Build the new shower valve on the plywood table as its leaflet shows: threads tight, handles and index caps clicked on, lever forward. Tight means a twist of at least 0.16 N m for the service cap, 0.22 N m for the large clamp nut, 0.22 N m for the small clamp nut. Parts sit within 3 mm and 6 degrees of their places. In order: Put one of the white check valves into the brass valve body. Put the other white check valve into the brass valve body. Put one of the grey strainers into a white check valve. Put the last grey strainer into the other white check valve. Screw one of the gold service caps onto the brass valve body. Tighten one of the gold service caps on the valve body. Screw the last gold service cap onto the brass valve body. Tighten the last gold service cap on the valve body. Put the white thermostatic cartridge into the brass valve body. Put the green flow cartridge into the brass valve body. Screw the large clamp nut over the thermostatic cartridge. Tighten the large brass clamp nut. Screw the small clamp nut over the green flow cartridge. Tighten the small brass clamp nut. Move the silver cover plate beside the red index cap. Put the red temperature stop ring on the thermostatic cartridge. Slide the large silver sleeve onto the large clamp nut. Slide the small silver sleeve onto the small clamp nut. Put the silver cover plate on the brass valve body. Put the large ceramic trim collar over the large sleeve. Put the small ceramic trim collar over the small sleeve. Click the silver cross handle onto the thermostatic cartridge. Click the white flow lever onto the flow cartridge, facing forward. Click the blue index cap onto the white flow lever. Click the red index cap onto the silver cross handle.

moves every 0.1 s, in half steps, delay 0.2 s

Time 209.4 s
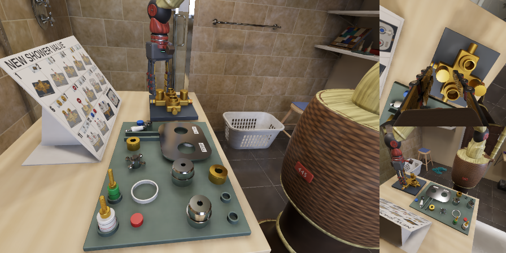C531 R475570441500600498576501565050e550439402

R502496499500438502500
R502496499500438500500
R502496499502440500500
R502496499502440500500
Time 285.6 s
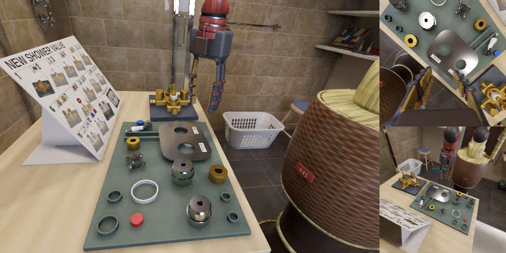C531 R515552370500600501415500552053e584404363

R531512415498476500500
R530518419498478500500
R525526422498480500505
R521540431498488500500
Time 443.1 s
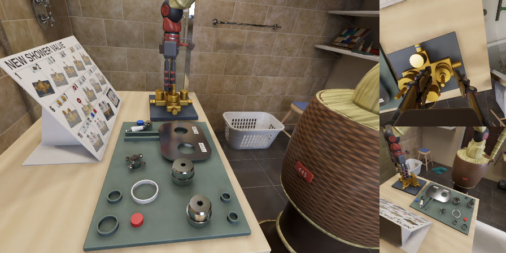C531 R485569456501600498508502600056e555438409

R502496499500500500460
hold
R502496499
R502496499500500502460
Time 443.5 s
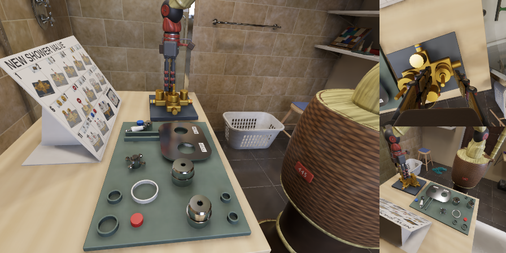C531 R485569456501600499507501600056e555438409

R503496497500500502460
R502496499500500500460
hold
hold
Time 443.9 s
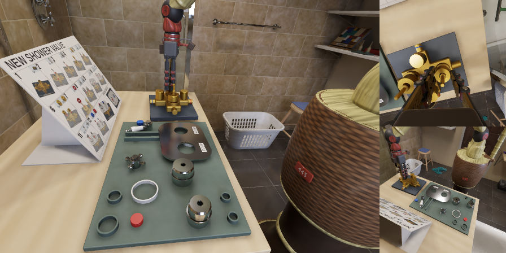C531 R485569456501600498508502600037e555438409

hold
hold
hold
hold
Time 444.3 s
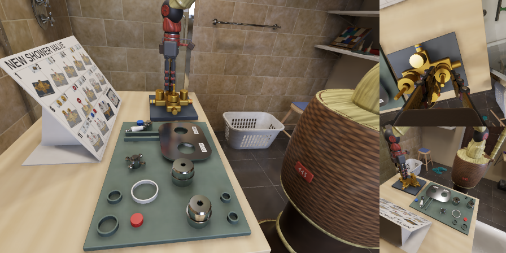C531 R485569456501600498508501600036e555438409

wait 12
R504496499
hold
hold
R502496499500512500500
R502496499500544500500
R504496499500570500500
R504496499500578500500
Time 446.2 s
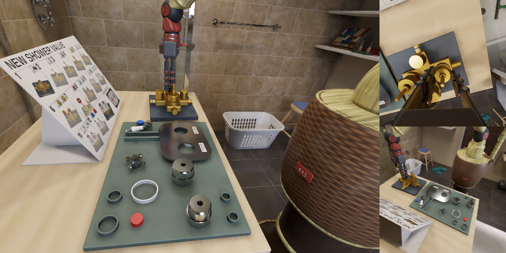C531 R485569456501600498515501599036e555438409

R504496499500580500500
R502496499500580500500
R502496499500580500500
R502496499500580500500
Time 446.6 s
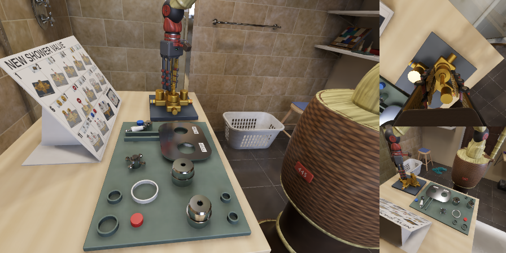C531 R485569456500600498573501569036e556437409

R502496499500580500500
R502496499500580500500
R502496499500500500500
hold
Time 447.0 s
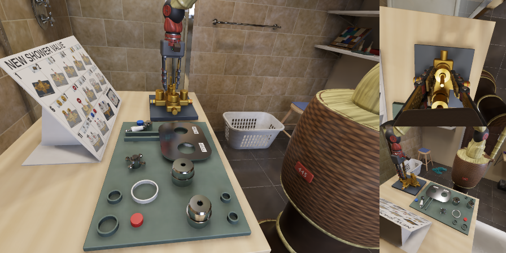C531 R485569456499600499598501517037e556437409

hold
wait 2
R502496499500500500519
hold
hold
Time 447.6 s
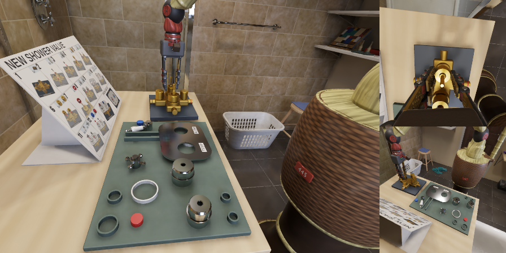C531 R485569456499600498595501530036e556437409

hold
hold
hold
hold
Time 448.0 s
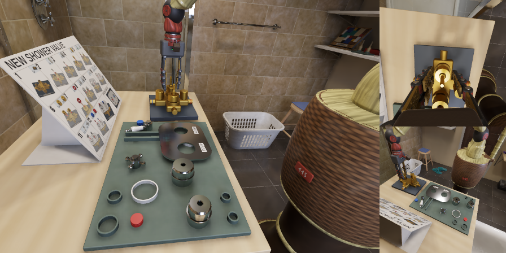C531 R485569456499600498595501530050e556437409

hold
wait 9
R502496499500494500500
R502496499500472500500
R502496499500450500500
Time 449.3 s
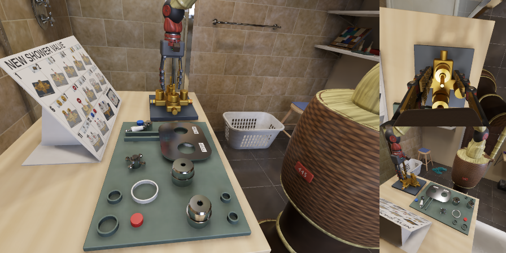C531 R485569456499600498595501531055e556437409

R503496497500440500500
R503496497500438502500
R502496499500438502500
R502496499500438500500
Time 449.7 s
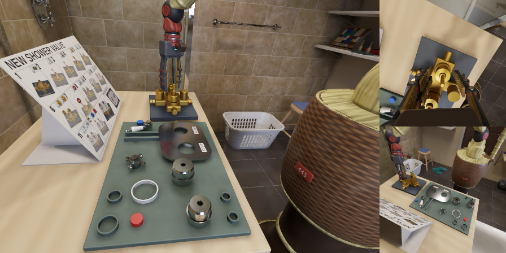C531 R485569455500600498574502567055e556438409

R502496499502438500500
R502496499502438500500
R502496499500444500500
R502496499500468500500
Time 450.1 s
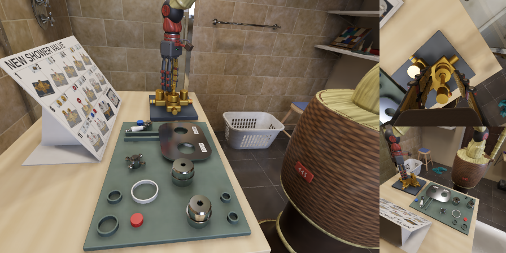C531 R485569456500600498541501591055e556438409

R502496499500490500500
hold
hold
R502496500
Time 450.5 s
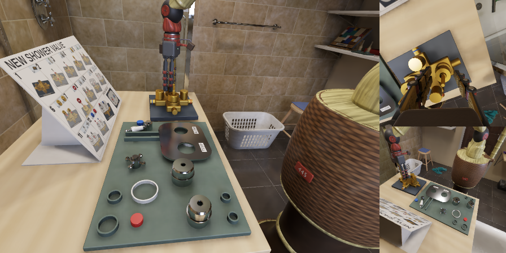C531 R485569455501600498522502598055e555438409

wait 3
R502496499500500500460
R502496499500500500460
R502496499500500502460
hold
hold
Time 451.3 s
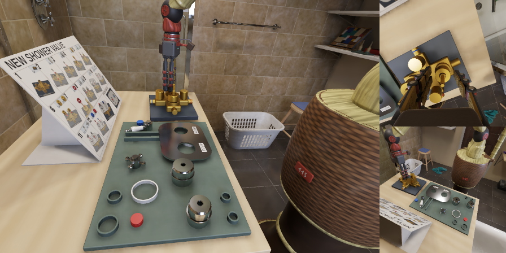C531 R485569456501600498522502598055e555438409

R502496499500500500460
R500496498500500500460
R500496498500500500461
hold
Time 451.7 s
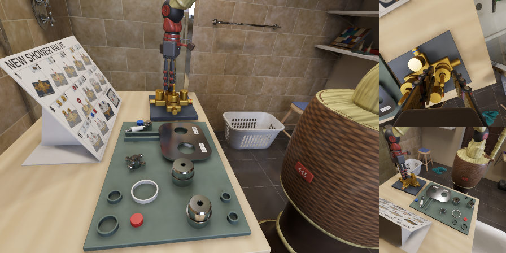C531 R485569456501600498522502598038e555438409

hold
R502496499
hold
hold
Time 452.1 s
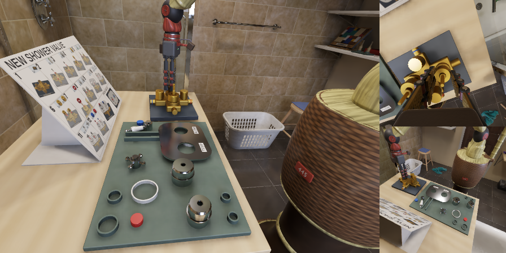C531 R485569456501600498522502598036e555438409

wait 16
R502496499502502500500
R502496499500510500500
R502496499500518500500
R502496499500498500500
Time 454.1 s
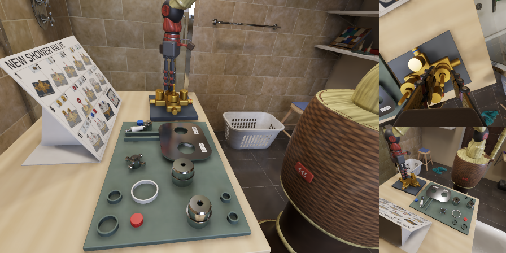C531 R485569456501600498522502598036e555438409

hold
hold
hold
hold
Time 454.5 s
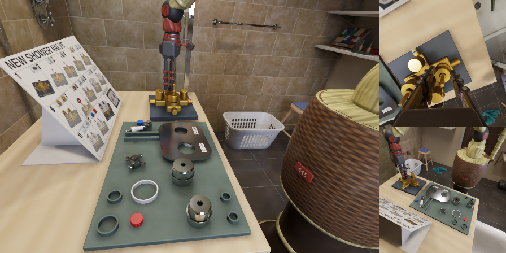C531 R485569456501600498524501597036e555438409

R502496499500498500519
hold
hold
hold
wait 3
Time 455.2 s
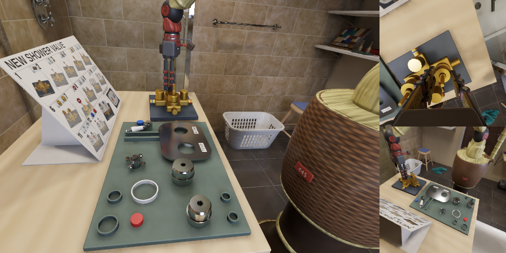C531 R485569456501600498523501597043e555438409

hold
hold
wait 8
R502476499
R502454499
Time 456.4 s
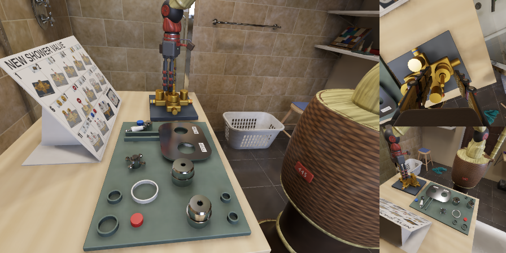C531 R485569456501600498523502597055e555438409

R504428499
R507418498
R505424497500502500500
R503442495500506500504
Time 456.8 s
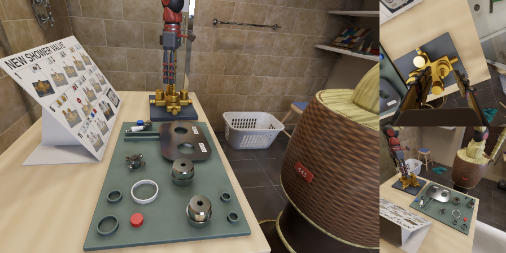C531 R485559456501600498523501597055e558433407

R503458488500518500500
R505468479500530500508
R508476469500534500500
R510482465500536500508
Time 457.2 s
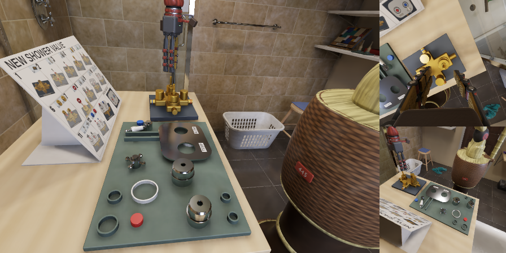C531 R486547453500600499535501594058e562425403

R510490465500536500500
R510494465498536500504
R508496467498536500500
R508498469500536500504
